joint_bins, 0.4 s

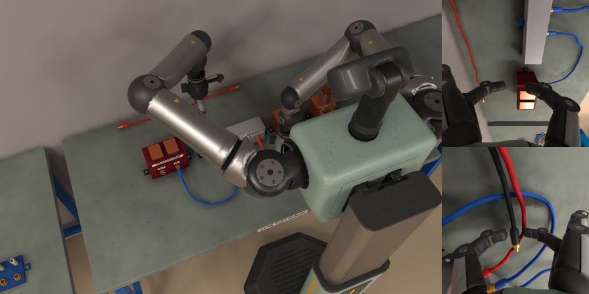R joints 89 7 -120 110 -55 -5 33, 332 22 26, -14 9 -99, -91 38 16, 24, tips 0 -22 129, 23 97 134, 0 20 131, -23 102 129. L joints 115 40 -120 99 -75 15 142, 549 266 222, 0 3 -100, -100 6 0, 30, tips 0 25 129, 23 -103 129, 0 -23 131, -23 -103 129. Torso joints 839. Base. Camera -351 479 1372, 52 -16 -84, -36 -93 -4

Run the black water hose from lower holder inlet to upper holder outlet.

127 127 128 127 128 127 128 49 128 128 128 128 128 128 128 128 128 128 128 128 128 128 128 128 128 128 128 61 128 128 128 128 128 128 128 128 128 128 128 128 128 128 128 128
